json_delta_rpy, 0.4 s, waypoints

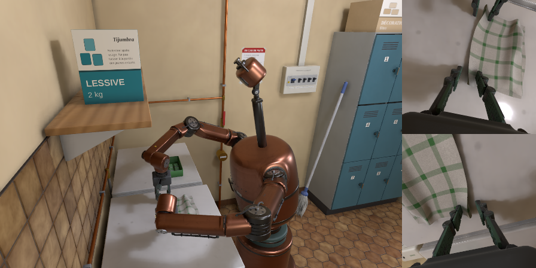R 670 23 25, -1 -15 -99, 100 -2 0, 40. L 674 232 26, -1 -50 -86, -100 2 1, 40. Camera 733 1153 890, -22 -89 -39, -97 24 0

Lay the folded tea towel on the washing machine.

{"right": {"position": {"x": -2.1, "y": -0.3, "z": -4.5}, "grip": 0.24}, "left": {"position": {"x": -2.0, "y": -0.5, "z": -5.5}, "grip": 0.24}}
